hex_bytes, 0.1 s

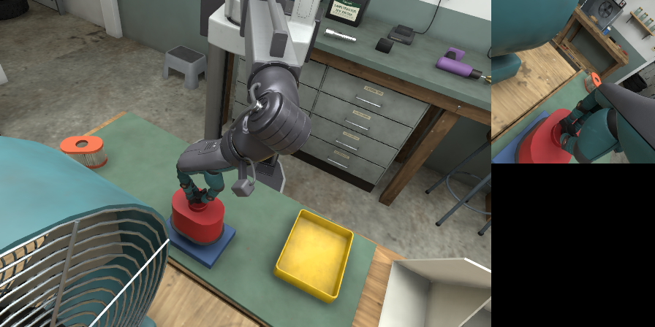R -29 452 352, 0 100 0, -94 0 34, 10, tips 16 34 122, 23 61 122, 6 58 123, -8 28 67, -17 30 58. Camera 610, 9 71 70, 99 -13 0

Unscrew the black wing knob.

8008008008007FD730FFF7F38097F9800800800800800800800800800800800800
